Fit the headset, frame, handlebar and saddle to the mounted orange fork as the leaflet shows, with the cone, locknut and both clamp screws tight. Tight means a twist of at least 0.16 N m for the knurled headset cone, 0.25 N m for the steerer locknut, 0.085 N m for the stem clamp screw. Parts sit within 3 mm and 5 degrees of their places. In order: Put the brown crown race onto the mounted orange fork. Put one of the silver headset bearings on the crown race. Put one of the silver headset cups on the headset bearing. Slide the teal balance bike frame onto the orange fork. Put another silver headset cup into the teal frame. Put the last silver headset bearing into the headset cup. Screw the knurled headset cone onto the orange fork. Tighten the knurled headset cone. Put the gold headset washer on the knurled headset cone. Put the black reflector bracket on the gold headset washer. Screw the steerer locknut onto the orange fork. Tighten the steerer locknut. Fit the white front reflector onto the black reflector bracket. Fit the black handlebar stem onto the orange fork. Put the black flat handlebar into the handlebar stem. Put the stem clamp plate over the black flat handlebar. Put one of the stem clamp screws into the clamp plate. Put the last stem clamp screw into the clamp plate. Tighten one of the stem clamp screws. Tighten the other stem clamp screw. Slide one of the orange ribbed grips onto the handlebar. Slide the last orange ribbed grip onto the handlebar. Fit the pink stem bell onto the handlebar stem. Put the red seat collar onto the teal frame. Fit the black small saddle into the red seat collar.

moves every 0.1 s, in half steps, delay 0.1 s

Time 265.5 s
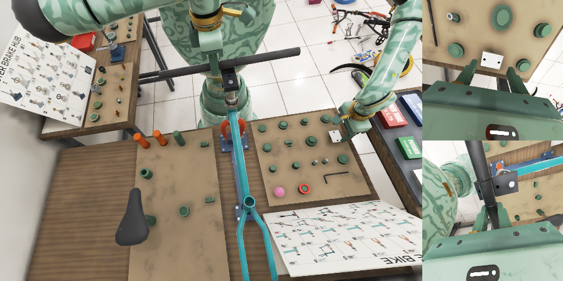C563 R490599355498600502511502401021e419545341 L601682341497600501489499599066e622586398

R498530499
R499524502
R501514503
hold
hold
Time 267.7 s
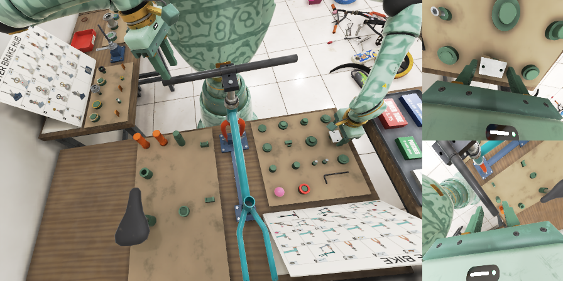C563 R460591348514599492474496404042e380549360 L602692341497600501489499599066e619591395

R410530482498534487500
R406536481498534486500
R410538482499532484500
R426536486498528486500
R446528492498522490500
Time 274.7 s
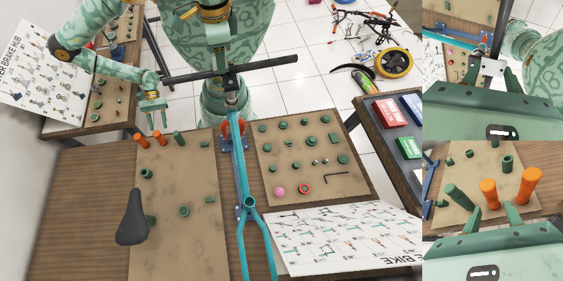C563 R419680355512559420401501486050e362598392 L492595354498600500489499599051e566531360

L519498503
L536500505
L531508505500498500500
L514516503
L502522501501500498500
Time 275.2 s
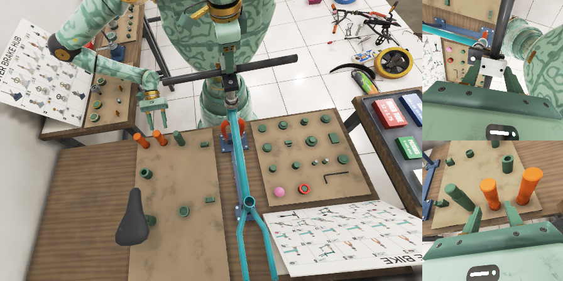C563 R420680355512559420401501486050e362598392 L497597354497600500488499599051e571532361

L500522500
L502514501
hold
hold
hold
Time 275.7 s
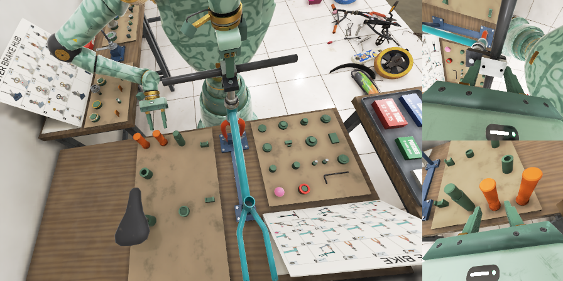C563 R419680355512559420401501486050e362598392 L497600354498600501489499599051e571534360

L500500500500500500515
hold
hold
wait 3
L502470501
L510444498500496500500
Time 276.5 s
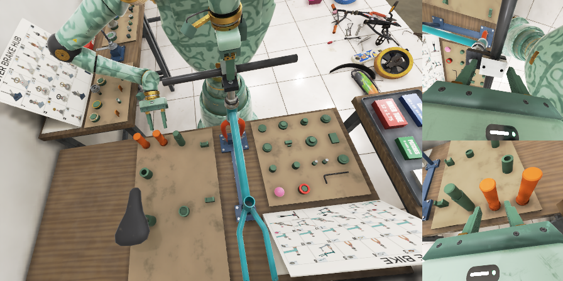C563 R419680355512559420401501486050e362598392 L497600354498600501489499599066e571534360

L538448484500482500500
L567474472500468500500
L581498465500462500500
L578512466500462500460
L569522471501464498460
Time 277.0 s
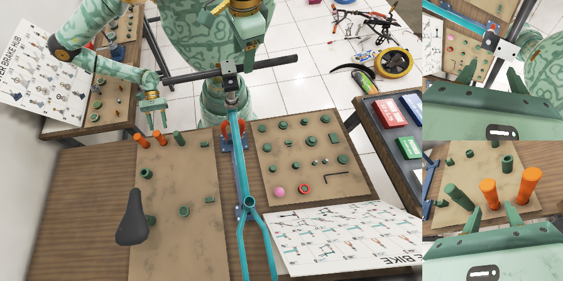C563 R420680355512559420401501486050e362598392 L509592349497600500470499595066e581529367

L564530472501466498468
L569546471500460500500
L579560469500454500500
L579570469500452500500
L577576468499452497500
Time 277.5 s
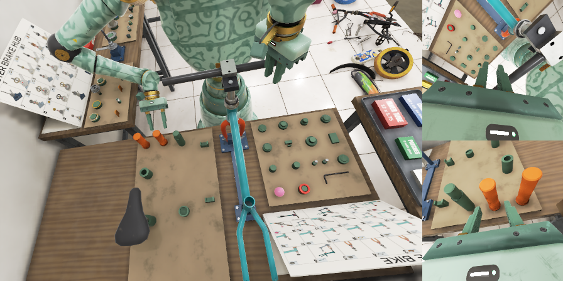C563 R419680355512559420401501486050e362598392 L528602340497600500439498579020e595536371

L575580469499450497500
L573582468498450499500
L570584469498452499500
L569584471498452499500
L567584472500452500500
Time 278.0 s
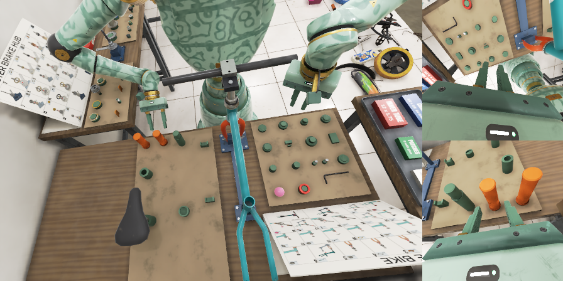C563 R419680355512559420401501486050e362598392 L549623331498600499410499544020e605548374

L567582472500450500500
L565580471498452499500
L559576472497456501500
L550564478497464501500
L541552481498470499500
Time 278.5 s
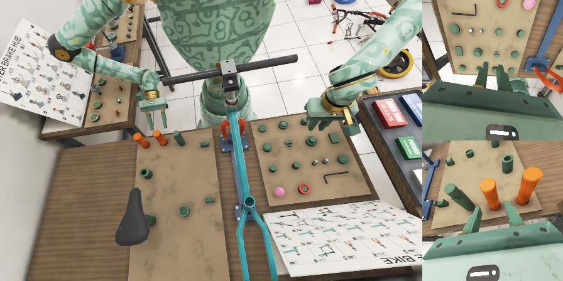C563 R419680355512559420401501486050e362598392 L567645324499600499400499503020e609560376

L541552481498470499500
L545556478498468499500
L547560479498466499500e493526492
L545558478498466499500e491528491
L550566477498464499500e489540490
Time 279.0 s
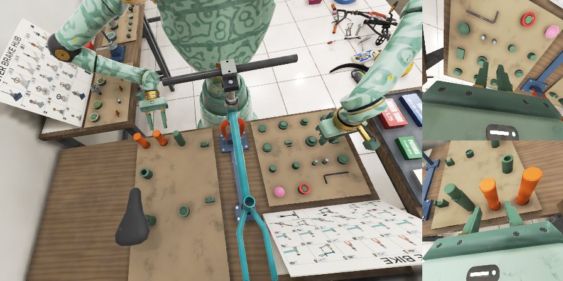C563 R420680355512559420401501486050e362597392 L579660319500600498404499474020e609568374

L552576478500462500500e484552487
L539574482497472501500e483550489
L519564490497484501500
L506538497498494499500
hold
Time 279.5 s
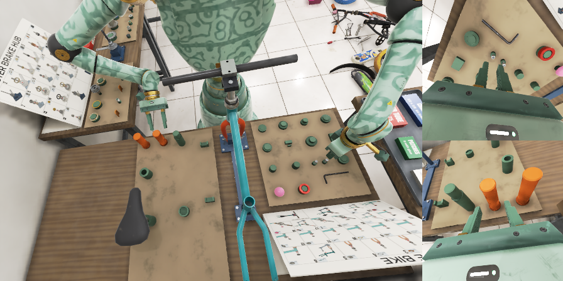C563 R420680355512559420401501486050e362598392 L591678314500600498414499449020e605580372

hold
hold
hold
L500522500
L501544498
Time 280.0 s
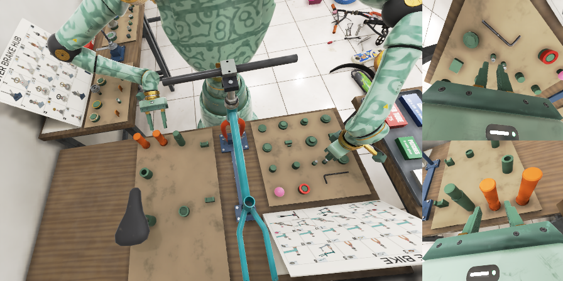C563 R419680355512559420401501486050e362598392 L591680314500600498414499448020e604581371

L499548497
L499538497
L500520500
hold
L500500500
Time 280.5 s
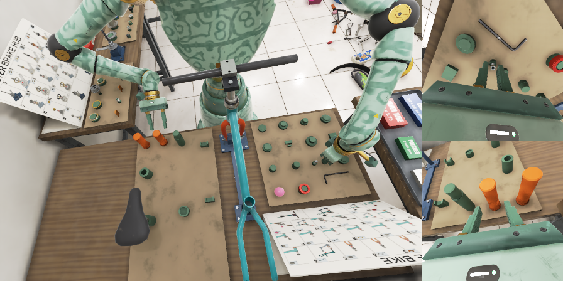C563 R419680355512559420401501486050e362598392 L591690314500600498414499448020e600589370

hold
L499500502500500500480
hold
hold
hold
hold
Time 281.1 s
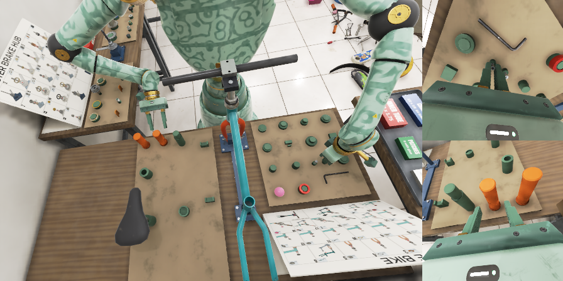C563 R419680355512559420401501486050e362598392 L591690314500600498414499448009e600589370

hold
L500482500
L500462500
L500442500
L500434500e520452506
L500454500
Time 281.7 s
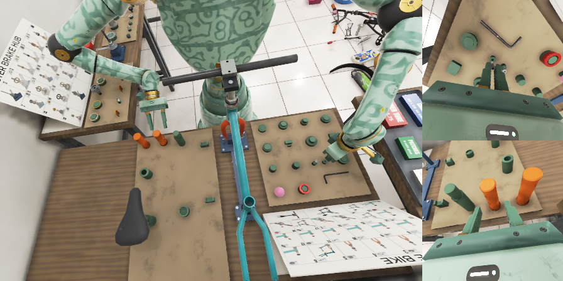C563 R419680355512559420401501486050e362598392 L591681314501600497414499448009e603584371

hold
hold
L500498500
L496492503
L482470509500502500500
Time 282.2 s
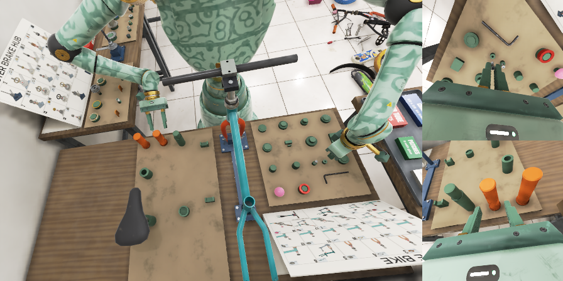C563 R420680355512559420401501486050e362598392 L591677314500600498414499448009e605579371

L465444516500504500500e519472515
L454424519500506500500
L450418522500506500500
L451422520502506501500
L451426520502506501500
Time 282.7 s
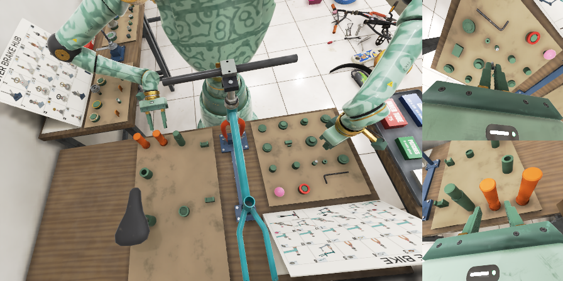C563 R419680355512559420401501486050e362598392 L580661318500600497412499452009e609571375

L449418521502506501500
L445410523502506501500
L441406526502506501500
L439406527502506501500
L437408526503506499500
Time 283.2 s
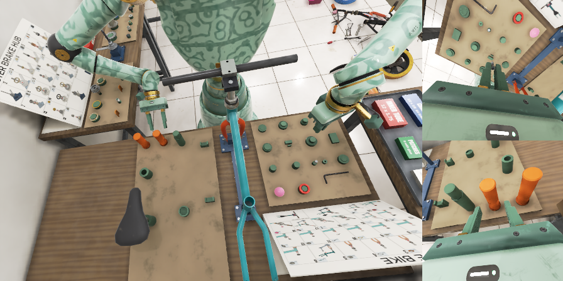C563 R419680355512559420401501486050e362598392 L566638323500600497410498457009e610558376

L433408524503508499500
L430410527502508501500
L426412529502506501500
L425416531500506500500e459434492
L422418529500508500500
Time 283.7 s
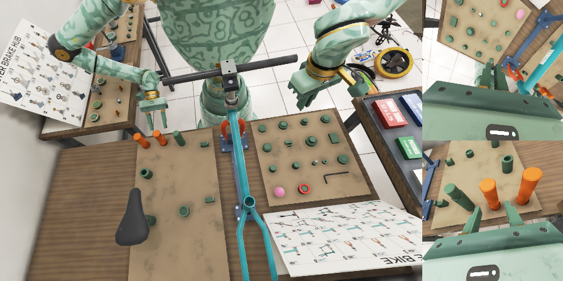C563 R420680355512559420401501486050e362598392 L548615330500600497407499462009e604544375

L419424530502508501500
L419432530502506501500
L424446528502506501500
L427454527502506501500
L423458530502506501500
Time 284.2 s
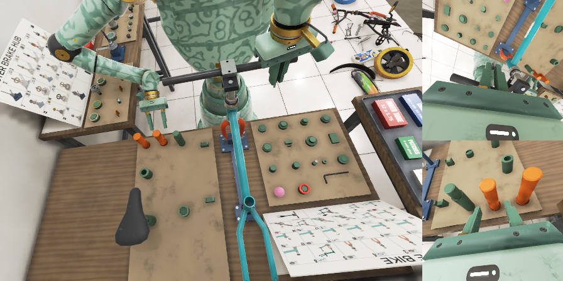C563 R419680355512559420401501486050e362597392 L528598338500600498405499468009e591529373

L413454534500506500500
L404452538499506502500
L405456539499506502500
L428484530499506502500
L454514519502504501500
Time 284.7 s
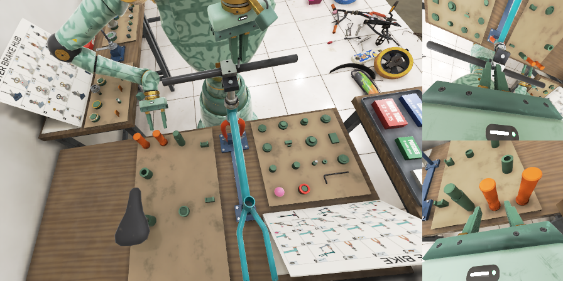C563 R419680355512559420401501486050e362597392 L505587347500600497404499473009e573518371

L478518509
hold
hold
L502500501
hold
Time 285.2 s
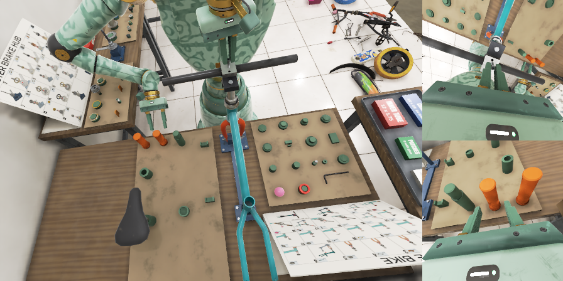C563 R419680355512559420401501486050e362597392 L501589348499600498403499474009e568519370

hold
hold
hold
L502508501
L502518501
L501522503
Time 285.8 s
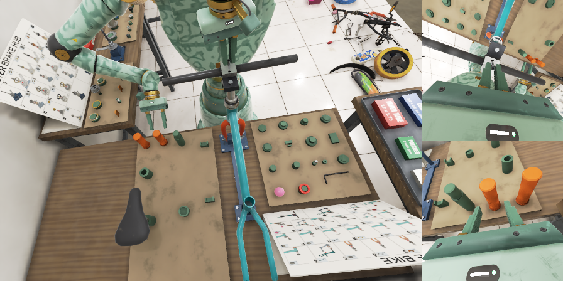C563 R419680355512559420401501486050e362597392 L501591348500600498403499474009e568519369

L499516502
L500508500
L500502500
hold
hold
L499508502
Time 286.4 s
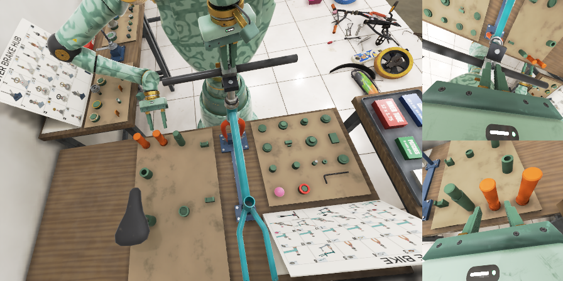C563 R419680355512559420401501486050e362597392 L501594348500600498403499474009e567520368

L497514501
L498516499
L500512500
hold
L500502500
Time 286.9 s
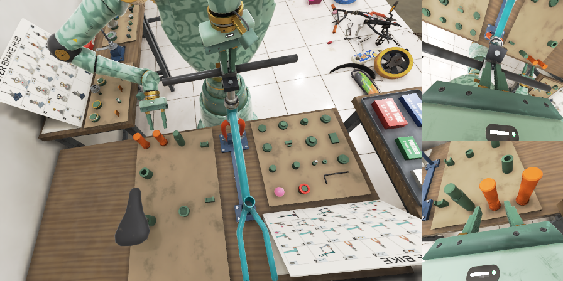C563 R419680355512559420401501486050e362597392 L501597348499600498403499474009e567522367

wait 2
L500500500500546500500
L500500500500592500500
L500500500502614501500
L500500500501614503500
L500500500501616503500
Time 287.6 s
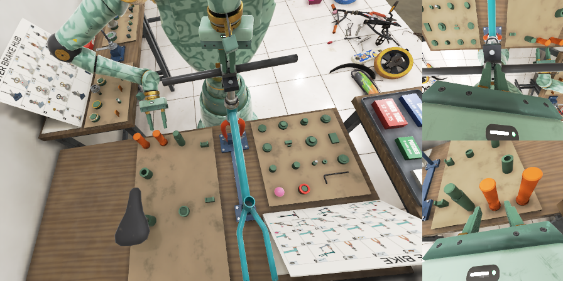C563 R419680355512559420401501486050e362597392 L499597348499600499403499526009e569529363

L500500500499614502500
L500500500499614502500
L500500500499614502500e503562477
L499500502500614500500
L499500502500614500500
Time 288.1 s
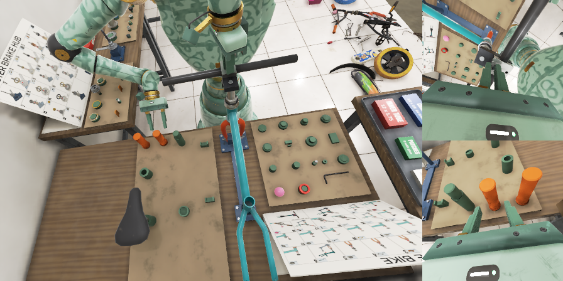C563 R419680355512559420401501486050e362597392 L497597349498600501475498597009e572543356

L499500502501614503500
L500500500501612503500e494558486
L500500500501614503500
L500500500499614502500
L500500500499614502500
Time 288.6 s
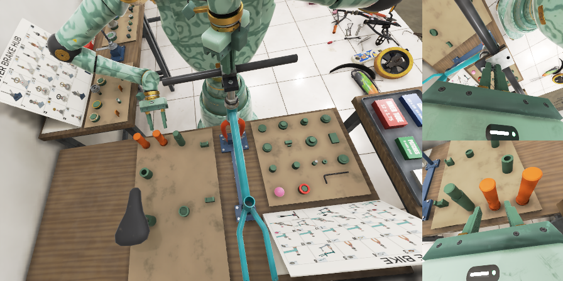C563 R419680355512559420401501486050e362598392 L498597351499600504571498571009e570557352

L499500502499614502500e493526496
L499498502499614502500e498506499
L499498502499612502500e500498500
L500498500500614500500e500500500
L500498500502614501500e500502500
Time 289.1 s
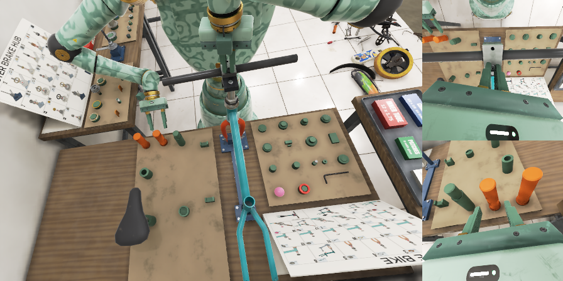C563 R420680355512559420401501486050e362598392 L500597352502600502597499475009e569562352

L500498500501614503500e500502500
L500498500499616502500e500500500
L500498500499614502500e502496501
L500498500499606502500e500500500
L500498500500568500500
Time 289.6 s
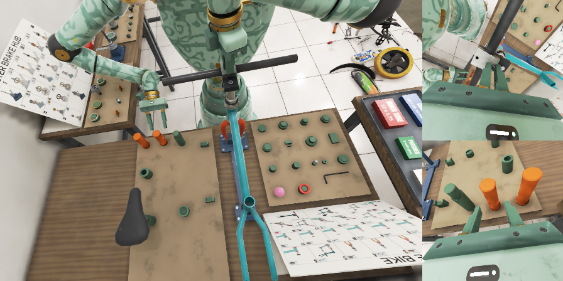C563 R419680355512559420401501486050e362597392 L502597351503600500528500404009e569563352

L500498500500526500500
hold
hold
L500498500500498500514
L500498500500498500510
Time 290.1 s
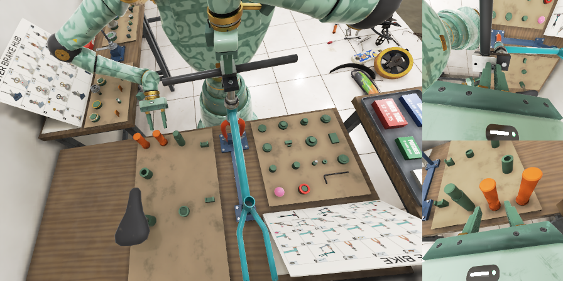C563 R419680355512559420401501486050e362598392 L502597351502600500497500400009e569563351

hold
hold
hold
hold
L502472501500498500500
L506452501500492500500
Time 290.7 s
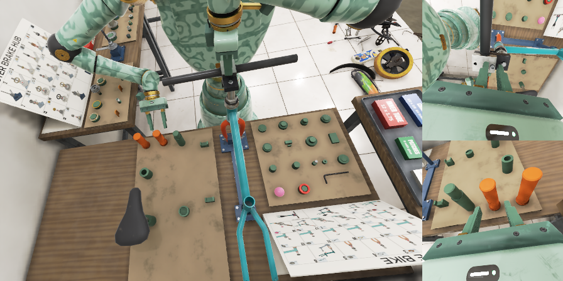C563 R419680355512559420401501486050e362598392 L502597350503600500498500400019e569563351

L516464495500476500500
L526494489500460500500
L539512482500446500500
L547518479500436500500
L551520479500428500500
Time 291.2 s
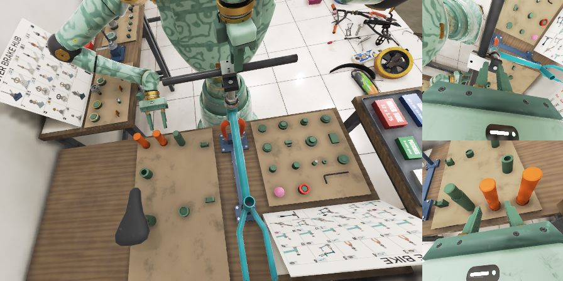C563 R419680355512559420401501486050e362598392 L508592348503600500530500405019e574556354

L554522478500422500500
L556524475501422498500
L556524475499424497500
L553526476498422499500
L552528478498422499500
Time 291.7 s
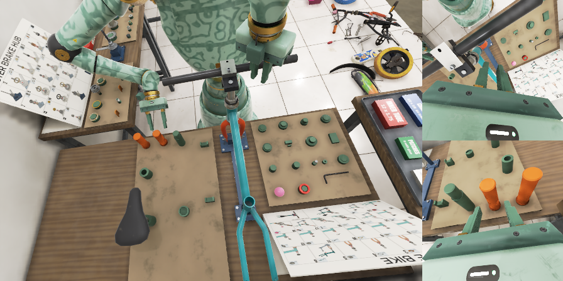C563 R419680355512559420401501486050e362598392 L521599343502600502585499447019e588554360

L551530479500422500500
L551530479500422500500
L549534480500422500500
L547536479499422497500
L544540480499422497500
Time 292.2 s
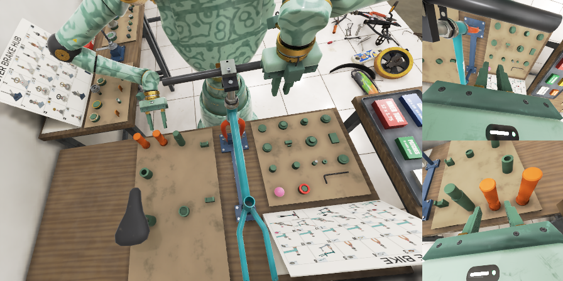C563 R419680355512559420401501486050e362598392 L532607337500600503599499516019e598555366

L544542480500422500500
L543544482500422500500
L542544484500420500500
L540544485498422499500
L540548485498422499500
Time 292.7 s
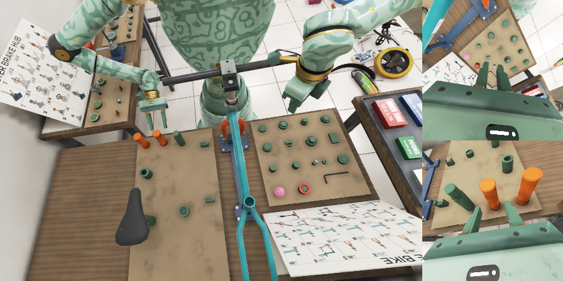C563 R419680355512559420401501486050e362598392 L542619331499600503564498577019e604558370

L538550484500422500500
L537550485500422500500
L534550486498422499500
L533550488498422499500
L532550485500422500500
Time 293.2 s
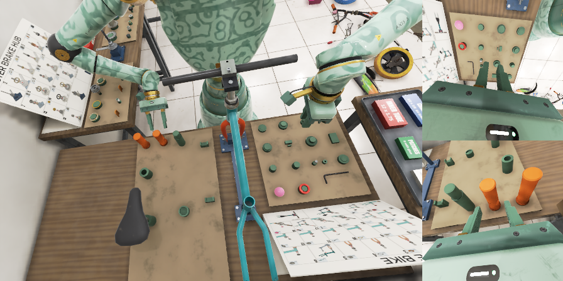C563 R419680355512559420401501486050e362598392 L552632325498600501498499600019e607562373

L533550484500422500500
L532552485500422500500
L534552486498422499500
L532554485498422499500
L532554487500422500500
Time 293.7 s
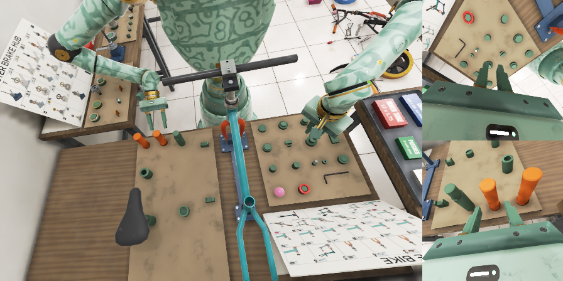C563 R419680355512559420401501486050e362598392 L562646320498600500432499573019e608567373

L530552486500422500500
L532552487498420499500
L532552487498422499500
L533554488500422500500e492518494
L532554487500424500500
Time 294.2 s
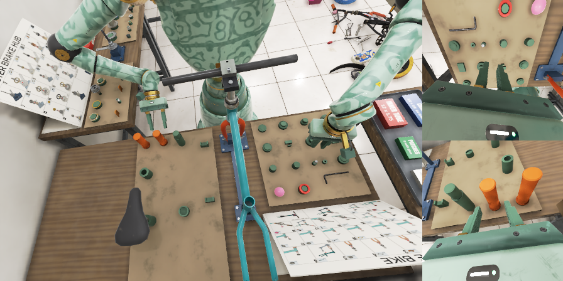C563 R419680355512559420401501486050e362598392 L572661316499600499401499511019e607573372

L530550486498426499500
L526546489498434499500
L522542493497446501500
L516548495497464501500
L511552497498480499500
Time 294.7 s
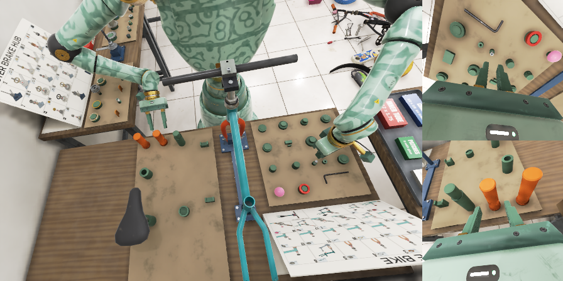C563 R419680355512559420401501486050e362598392 L580674313500600498411499454019e604579370

L503534499500492500500
L500512500
hold
hold
hold
L500522500
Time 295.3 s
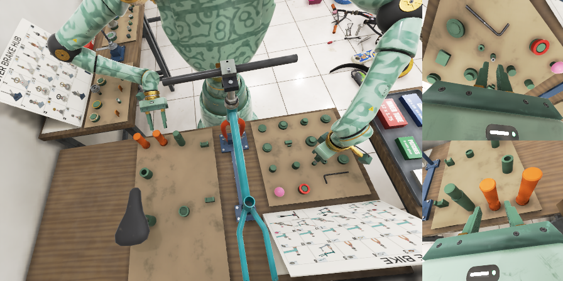C563 R419680355512559420401501486050e362598392 L581680313500600498414499448019e602583370

L498542499
L498548499
L498538499
L500522500
hold
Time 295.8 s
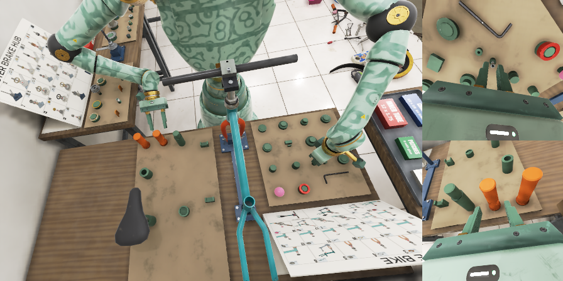C563 R419680355512559420401501486050e362598392 L581689313500600498414499448019e599590369

hold
hold
L502500501498498499481
hold
L499498502500500500500
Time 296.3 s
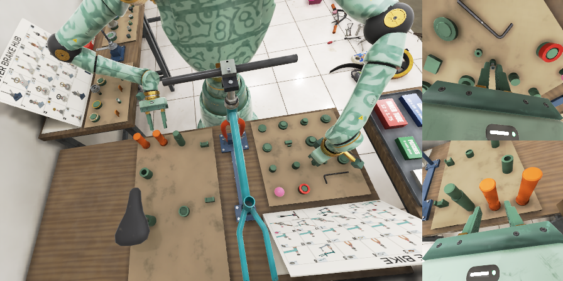C563 R419680355512559420401501486050e362598392 L581690313500600497415499448009e598590369

hold
hold
hold
L500484500e502484496
L500464500
L498440499
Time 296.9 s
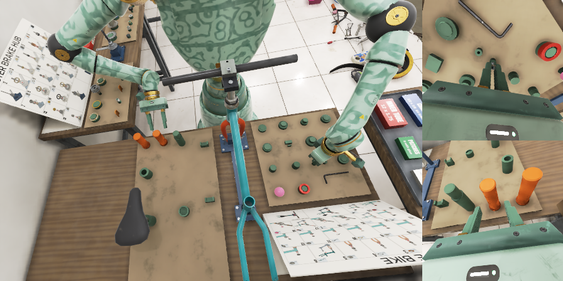C563 R420680355512559420401501486050e362598392 L581687313500600497414499448009e599589368

L500430500
L500450500
hold
L500498500
hold
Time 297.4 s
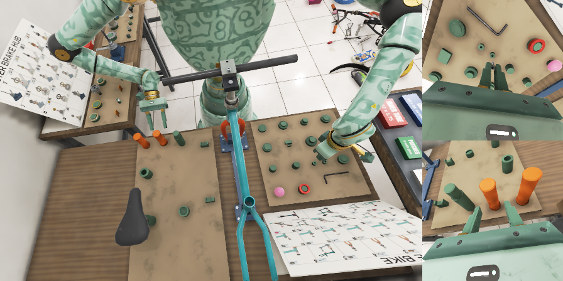C563 R419680355512559420401501486050e362598392 L580677313500600497414499448009e603581370

L496494503
L481472510500502500500
L465448520500506500500
L451430529500508500500
L448424531503510499500
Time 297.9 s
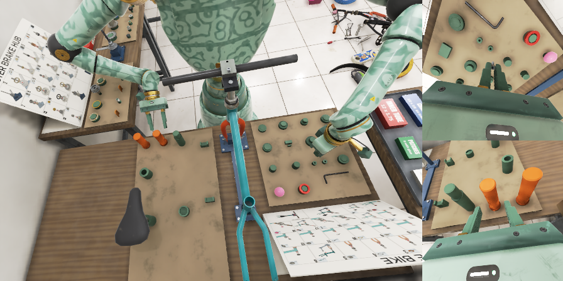C563 R419680355512559420401501486050e362598392 L575670315500600497413499451009e604577370

L449428530503508499500e501448498
L451432529502508501500
L455436526502508501500
L455436526502508501500
L449430528500508500500
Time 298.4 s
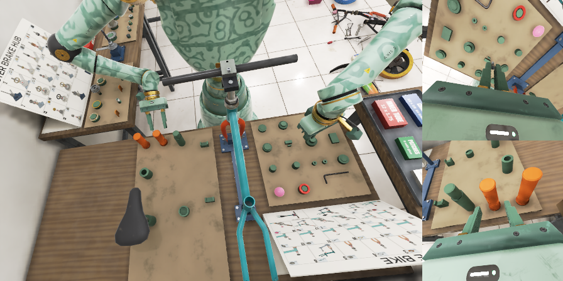C563 R419680355512559420401501486050e362598392 L563652322500600497410499457009e606565371

L443422531500508500500
L439416536503510499500
L436414537503510499500
L436412537502510501500
L436410537502510501500
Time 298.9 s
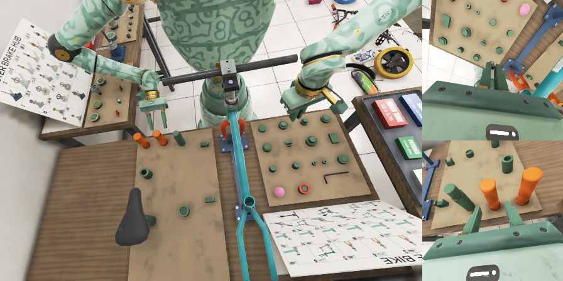C563 R419680355512559420401501486050e362598392 L547631331500600497406499465009e603552371

L438410537502510501500
L436410537500510500500
L434412536501512498500
L433414537503512499500
L431414538502510501500
